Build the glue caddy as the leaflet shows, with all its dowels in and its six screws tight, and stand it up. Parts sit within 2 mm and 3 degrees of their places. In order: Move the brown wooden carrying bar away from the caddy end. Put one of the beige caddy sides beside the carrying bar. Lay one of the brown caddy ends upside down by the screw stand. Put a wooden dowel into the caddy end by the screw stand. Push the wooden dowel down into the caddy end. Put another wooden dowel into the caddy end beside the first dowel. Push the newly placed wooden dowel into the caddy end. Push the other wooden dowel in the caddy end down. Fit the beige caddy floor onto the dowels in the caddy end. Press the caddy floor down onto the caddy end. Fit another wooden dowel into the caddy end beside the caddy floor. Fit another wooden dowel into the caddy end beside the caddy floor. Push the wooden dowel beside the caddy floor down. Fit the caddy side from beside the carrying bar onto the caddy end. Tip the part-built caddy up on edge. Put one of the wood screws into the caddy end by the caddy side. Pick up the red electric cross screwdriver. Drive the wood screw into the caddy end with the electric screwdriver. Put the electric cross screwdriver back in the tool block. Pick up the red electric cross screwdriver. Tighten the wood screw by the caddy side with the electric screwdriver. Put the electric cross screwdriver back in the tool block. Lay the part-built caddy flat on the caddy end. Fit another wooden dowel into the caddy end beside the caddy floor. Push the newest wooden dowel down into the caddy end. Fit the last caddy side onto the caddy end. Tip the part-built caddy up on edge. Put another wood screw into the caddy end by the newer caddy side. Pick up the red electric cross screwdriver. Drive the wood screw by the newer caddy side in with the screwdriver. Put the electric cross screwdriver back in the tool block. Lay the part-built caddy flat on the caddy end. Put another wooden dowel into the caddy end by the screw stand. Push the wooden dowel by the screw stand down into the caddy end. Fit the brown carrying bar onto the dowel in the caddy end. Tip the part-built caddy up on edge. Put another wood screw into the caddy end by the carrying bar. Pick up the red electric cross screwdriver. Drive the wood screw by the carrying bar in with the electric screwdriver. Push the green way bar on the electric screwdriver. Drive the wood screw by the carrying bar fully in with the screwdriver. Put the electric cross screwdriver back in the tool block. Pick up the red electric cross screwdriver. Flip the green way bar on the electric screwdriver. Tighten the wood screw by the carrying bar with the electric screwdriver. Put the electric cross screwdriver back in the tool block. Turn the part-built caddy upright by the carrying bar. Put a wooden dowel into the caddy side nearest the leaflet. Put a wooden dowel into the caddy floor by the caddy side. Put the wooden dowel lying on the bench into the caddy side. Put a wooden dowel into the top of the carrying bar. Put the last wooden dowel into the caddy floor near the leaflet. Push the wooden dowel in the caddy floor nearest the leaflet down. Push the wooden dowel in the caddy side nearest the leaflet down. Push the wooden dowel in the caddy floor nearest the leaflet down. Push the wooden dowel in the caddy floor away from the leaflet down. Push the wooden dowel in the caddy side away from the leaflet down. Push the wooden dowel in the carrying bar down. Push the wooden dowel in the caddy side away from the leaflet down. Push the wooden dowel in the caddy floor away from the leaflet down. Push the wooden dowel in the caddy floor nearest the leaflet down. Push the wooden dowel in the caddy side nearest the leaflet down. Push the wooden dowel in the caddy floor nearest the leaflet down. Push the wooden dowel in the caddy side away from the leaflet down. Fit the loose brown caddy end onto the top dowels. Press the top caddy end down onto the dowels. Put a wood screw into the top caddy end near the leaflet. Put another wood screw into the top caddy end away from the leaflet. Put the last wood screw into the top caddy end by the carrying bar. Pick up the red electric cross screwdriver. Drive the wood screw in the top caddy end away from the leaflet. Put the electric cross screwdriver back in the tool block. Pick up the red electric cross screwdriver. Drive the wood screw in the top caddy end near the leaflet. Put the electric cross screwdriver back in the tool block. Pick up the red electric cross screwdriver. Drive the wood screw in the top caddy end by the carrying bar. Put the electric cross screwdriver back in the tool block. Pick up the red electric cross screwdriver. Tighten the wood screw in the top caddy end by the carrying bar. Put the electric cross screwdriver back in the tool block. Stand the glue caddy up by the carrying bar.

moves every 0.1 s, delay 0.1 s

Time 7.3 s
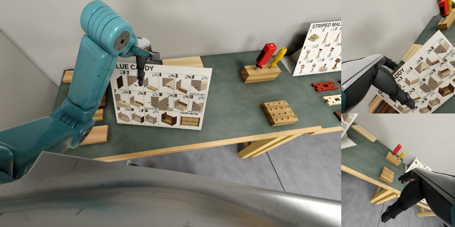C561 R636600271500600500516500599096t515488623i521606624m504606625e608590193 L480594341500600500485500401096t515512623i521394624m504394625e434597290 E509561

hold
E510497
E534491
E567482
E597474
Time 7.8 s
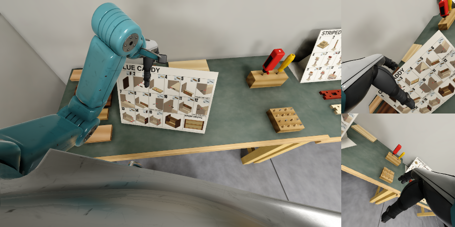C560 R638600264500600500520500598096t515488623i521606624m504606625e606590188 L486594341500600500480500402096t515512623i521394624m504394625e436597293 E516559

E617468
E622467
E610470
E583477
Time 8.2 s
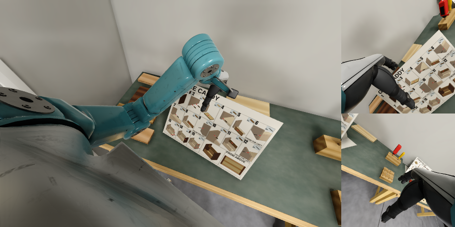C553 R635598199500600500563500578096t515488623i521606624m504606625e572588145 L535591337500600500437500422096t515512623i521394624m504394625e469595316 E542552

hold
hold
hold
hold
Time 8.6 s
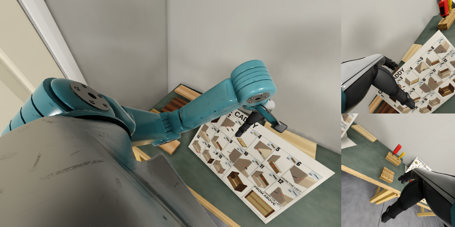C548 R622600161500600500582500558096t515488623i521606624m504606625e547590126 L564593321500600500419500442096t515512623i521394624m504394625e495597319 E555548

hold
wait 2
B500500502
B500500513
B499500529
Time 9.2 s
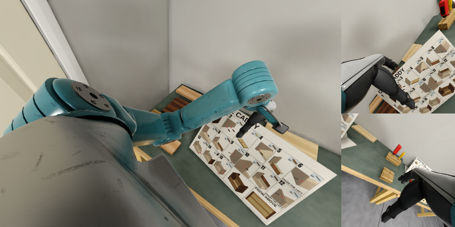C548 R622600161500600500582500558096t515488623i521606624m504606625e547590126 L564593321500600500418500442096t515512623i521394624m504394625e495597319 E555548

B498500545
B498500557
B498500562
B498501561
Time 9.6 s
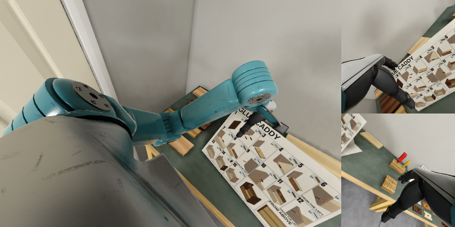C549 R625600168500600500578500562096t515488623i521606624m504606625e552590129 L559593325500600500422500438096t515512623i521394624m504394625e489597319 E555548

B498501554
B499500541
B500500524
hold
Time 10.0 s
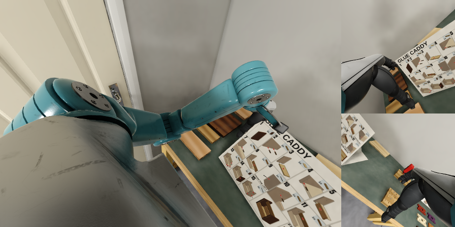C548 R619598167500600500581500559096t515488623i521606624m504606625e545588131 L559592326500600500419500441096t515512623i521394624m504394625e490595324 E555548

hold
hold
hold
hold
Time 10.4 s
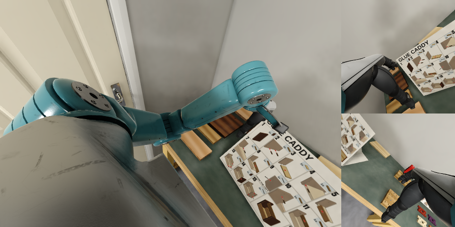C548 R618598165500600500582500557096t515488623i521606624m504606625e543588131 L561592326500600500418500442096t515512623i521394624m504394625e491595324 E555548

L505499505500501500500
L511497511500503500500
L518495519500505500500
L524493525500506500500
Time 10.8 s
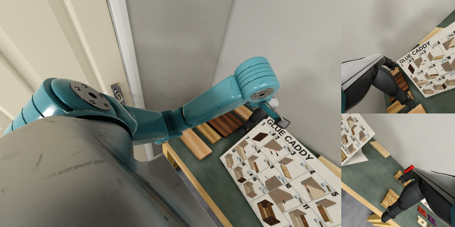C548 R618598165500600500582500557096t515488623i521606624m504606625e543588131 L564591329500600500416500445096t515512623i521394624m504394625e492594325 E555548

L526493527500506500500
L525494526500507499500
L524494526500507499500
L524493527500506499500
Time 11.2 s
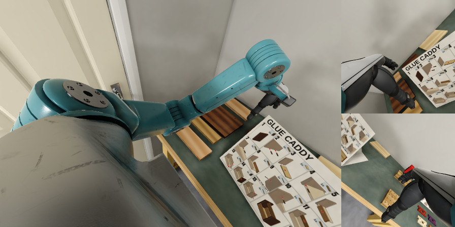C548 R618598165500600500582500557096t515488623i521606624m504606625e543588131 L576588341499600499411499455096t515512623i521394624m504394625e499585330 E555548

L525493527501507499500
L524494527501507499500
L520495523500505499500
L517496516500504500500
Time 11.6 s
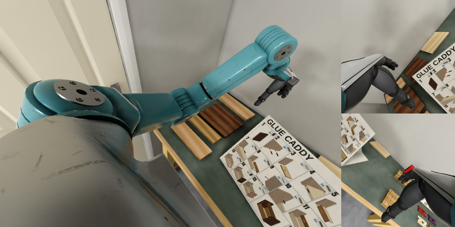C548 R618598165500600500582500557096t515488623i521606624m504606625e543588131 L586585353500600499407500463096t515512623i521394624m504394625e505577333 E555548

L513497510501503500500
L509498507501502499500
hold
hold
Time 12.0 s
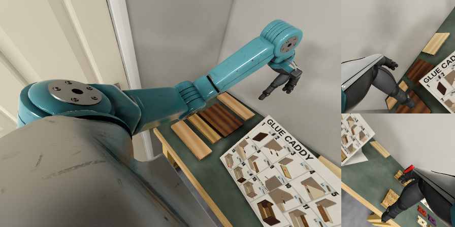C548 R618598165500600500582500557096t515488623i521606624m504606625e543588131 L590584356500600500406500466096t515512623i521394624m504394625e507573334 E555548

L500500500500500500500
hold
hold
E499500
E484502
